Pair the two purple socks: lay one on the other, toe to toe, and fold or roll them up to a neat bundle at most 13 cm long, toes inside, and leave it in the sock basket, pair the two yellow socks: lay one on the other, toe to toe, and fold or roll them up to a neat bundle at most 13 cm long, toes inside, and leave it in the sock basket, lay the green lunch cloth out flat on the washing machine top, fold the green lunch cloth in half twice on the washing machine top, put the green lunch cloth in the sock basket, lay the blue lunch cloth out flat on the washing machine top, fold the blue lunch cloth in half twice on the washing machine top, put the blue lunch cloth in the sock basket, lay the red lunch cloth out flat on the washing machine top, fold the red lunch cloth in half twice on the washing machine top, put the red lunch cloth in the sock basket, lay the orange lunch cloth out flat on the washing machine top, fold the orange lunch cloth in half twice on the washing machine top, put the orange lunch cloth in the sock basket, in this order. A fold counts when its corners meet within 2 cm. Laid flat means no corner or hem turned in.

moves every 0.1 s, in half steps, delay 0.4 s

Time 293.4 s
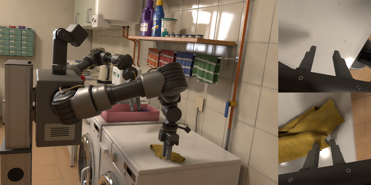C511 R542630545498600505535506406025e532531488 L505598635525593472425500434040e437528691

R500502500500500500494
R498502502500500500490
hold
R498504504498500500493
R498504506
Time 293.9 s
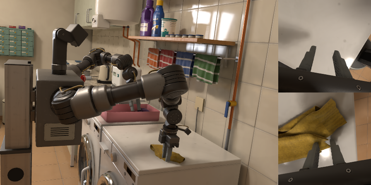C511 R542630545497600507536507407025e532532487 L504598635525593472425500434040e437528691

R496504506498500500497
R496504506
R496504504
R498504504
hold
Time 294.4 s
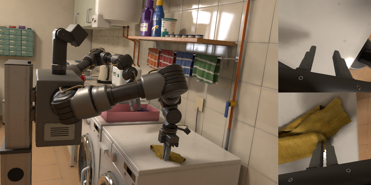C511 R542630546498600507536507407002e532532488 L504598635525593472425500434040e437528691

hold
R498504502
hold
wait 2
R498500502
R498496504498500500500
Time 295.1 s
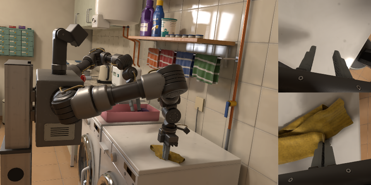C511 R541630547498600506536507407002e532532489 L504598635525593472425500434040e437528691

R494492506
R492486510496500498500
R492482512494500498500
R492478512494500498500
R494480510494500498500
R494482510496500498500
R494486508
